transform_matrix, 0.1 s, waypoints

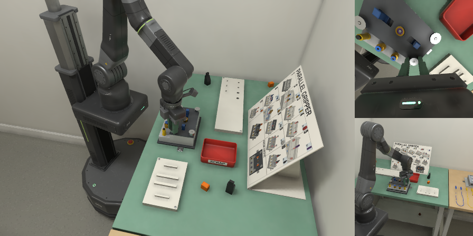R 446 -125 79, 0 0 -100, 85 -52 0, 23. Base. Camera 773 -735 774, -33 65 -68, 89 45 -1
matrix: 0.521 0.854 -0.003 0.446 0.854 -0.521 0.003 -0.125 0.001 -0.004 -1.000 0.079; gripper: 0.023
base: 0.000 0.000 0.000

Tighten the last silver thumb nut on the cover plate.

matrix: 0.983 0.184 -0.002 0.446 0.184 -0.983 0.004 -0.126 -0.001 -0.004 -1.000 0.078; gripper: 0.000
